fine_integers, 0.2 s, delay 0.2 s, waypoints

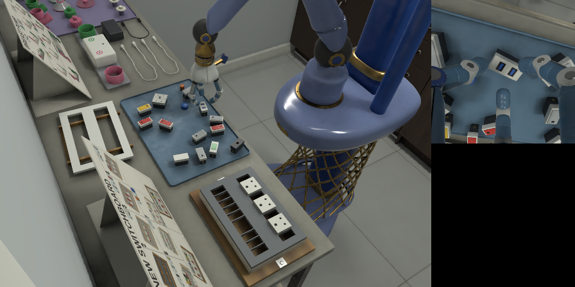R 404 -179 66, -1 0 -100, 25 97 0, 39, tips 0 -28 146, 24 14 146, -24 14 146. Base. Camera 891 678 927, -36 -57 -74, -87 49 5
40431,-17906,6632,-3959,-31088,35,3926,0,-2751,14625,2369,1388,14643,-2413,1404,14633,0,0,0

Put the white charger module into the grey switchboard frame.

40755,-17805,5165,-3966,-31093,41,3936,0,-2759,14624,2376,1400,14638,-2419,1418,14628,4,44,2
